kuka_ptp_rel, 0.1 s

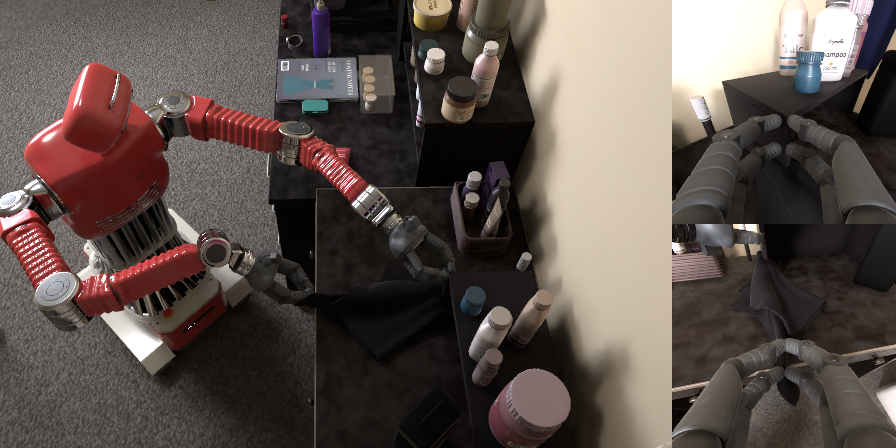R joints 121 13 -90 82 -115 52 -43, 749 113 85, 67 46 -58, 57 -82 0, 0, tips 18 -3 147, 18 6 147, -18 8 147, -18 -7 147. L joints 107 30 -67 47 -135 30 -63, 972 346 142, 98 0 -21, -1 -100 -1, 6, tips 19 11 147, 18 -11 147, -18 -10 146, -18 10 146. Torso joints 156. Camera 1248 -284 1300, -39 40 -83, 72 70 0

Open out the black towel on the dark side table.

R: PTP_REL {A1 -0.32, A2 -1.76, A3 0.03, A4 -3.09, A5 0.62, A6 -0.59, A7 -1.52}
L: PTP_REL {A1 -0.02, A2 -0.02, A3 0.00, A4 -0.16, A5 0.17, A6 -0.11, A7 -0.16}
L: GRIP(3.1)
